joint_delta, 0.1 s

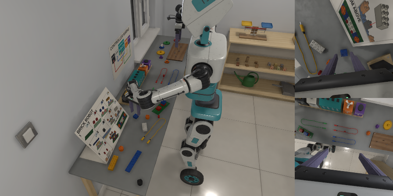R joints 94 96 -65 128 -72 112 -145, 270 -410 1096, 0 0 -100, 0 -100 0, 128. L joints 75 32 -102 88 77 -70 -51, 472 159 786, 0 0 -100, 94 -34 0, 52. Torso joints 402. Base. Camera 66 1166 1897, 22 -71 -67, -96 -27 -3

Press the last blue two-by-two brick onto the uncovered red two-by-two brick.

L480490496475489517492500 B500500500
